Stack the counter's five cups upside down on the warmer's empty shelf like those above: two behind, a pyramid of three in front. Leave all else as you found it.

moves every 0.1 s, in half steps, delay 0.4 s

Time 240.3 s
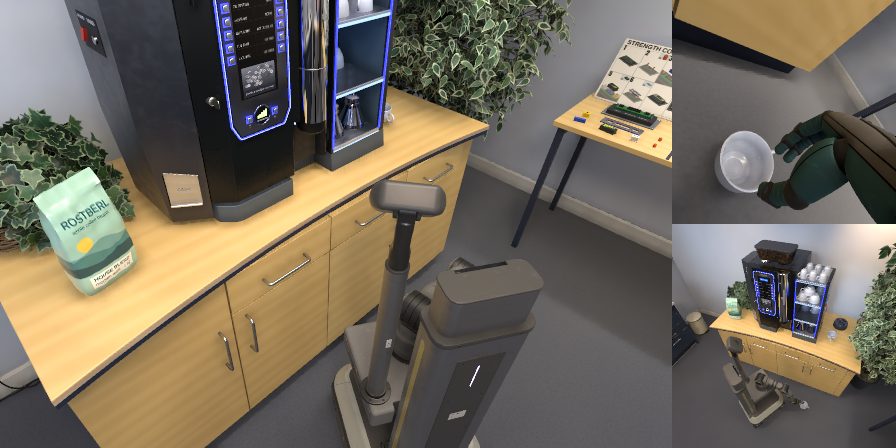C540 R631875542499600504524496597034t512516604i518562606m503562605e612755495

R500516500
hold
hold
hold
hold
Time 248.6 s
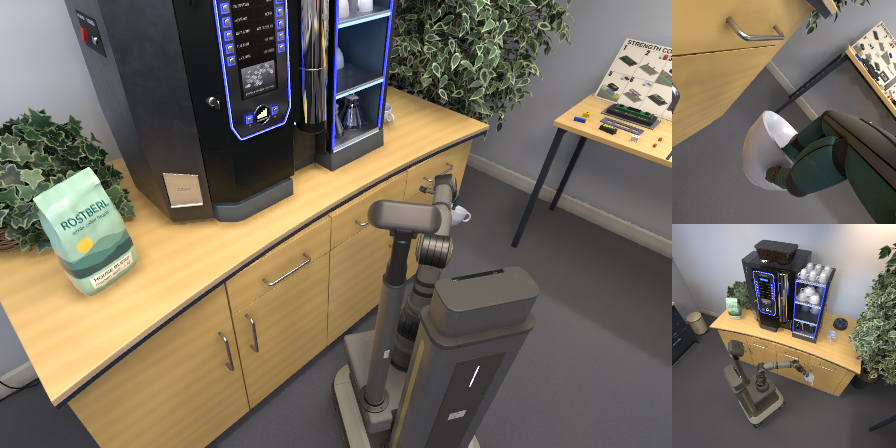C540 R609731556500600504567496574000t513532604i516543605m503545605e571688457

R500446500e499450498
R500448500e499450498
R500448500e499450498
R500450500e500450500
R500450500e500450500
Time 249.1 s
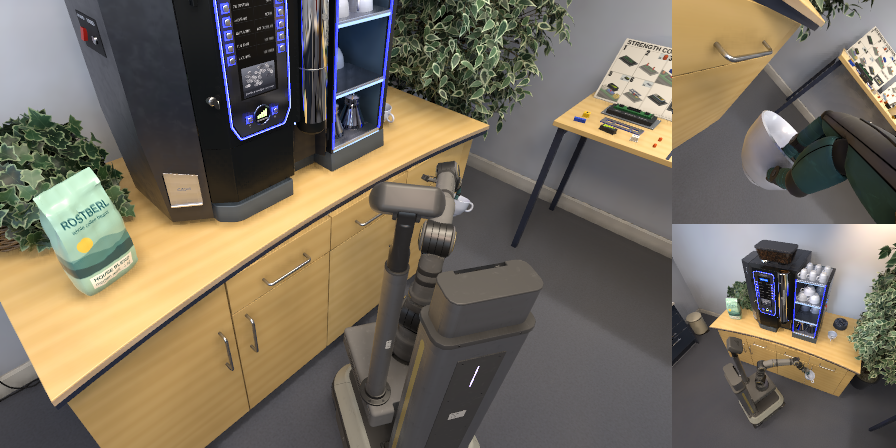C540 R610720556500600505567496574000t512532604i516543605m503545605e571677457

R500450500e500450500
R501448502e500450500
R501448502e500450500
R500450500e500450500
R500450500e499450498
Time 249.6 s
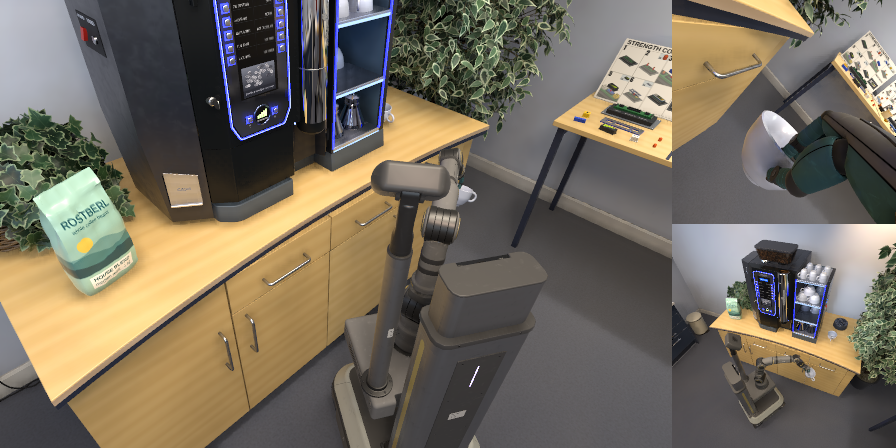C540 R609707556500600504567496574000t512532604i516543605m503545605e571666457

R500450500e499450498
R501448502e500450500
R501450502e500450500
R500452500t502518492e499450498
R500462500e499450498
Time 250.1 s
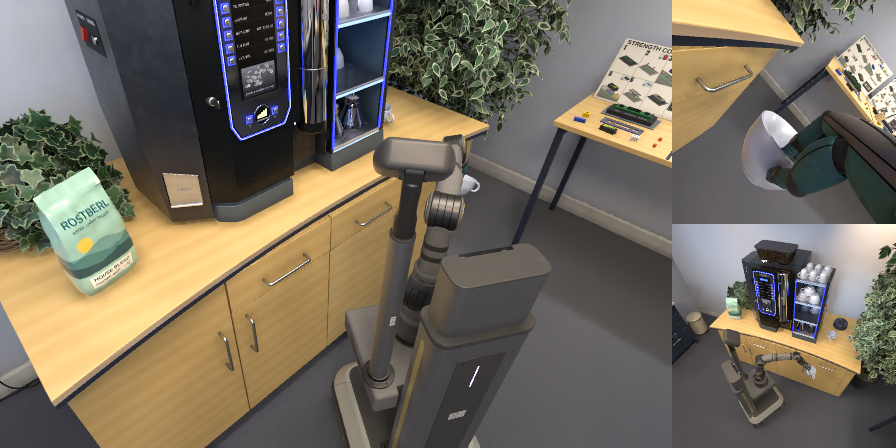C540 R610697556500600504567496574000t512532604i516543605m503545605e571654457

R500472500e499464498
hold
hold
hold
hold
